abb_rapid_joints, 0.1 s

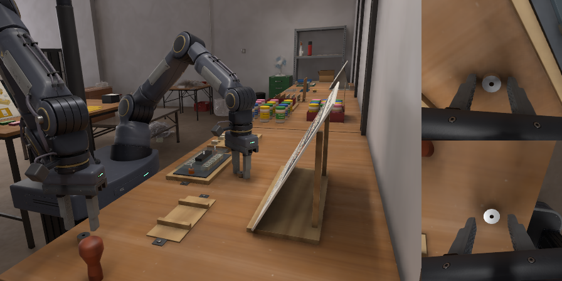R joints 27 8 -2 115 -23 48 -119, 331 -399 42, 0 0 -100, -97 -23 0, 44. L joints -20 53 2 75 -23 62 85, 542 35 16, 0 0 -100, -78 63 1, 44. Torso joints 416. Base. Camera 798 -829 361, -37 89 -26, 93 37 -4
T_ROB_R: MoveAbsJ [27.4,8.2,-2.2,115.4,-22.8,48.4,-118.8], vmax, fine, tool0;
T_ROB_R: g_MoveTo 44.4;
T_ROB_L: MoveAbsJ [-19.7,52.7,1.7,75.5,-23.1,61.5,85.0], vmax, fine, tool0;
T_ROB_L: g_MoveTo 43.7;
Set_torso [415.6];
Set_base [0.0,0.0,0.0];

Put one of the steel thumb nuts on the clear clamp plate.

T_ROB_L: MoveAbsJ [-19.8,52.7,1.7,75.5,-23.1,61.6,85.0], vmax, fine, tool0;
T_ROB_L: g_MoveTo 12.7;
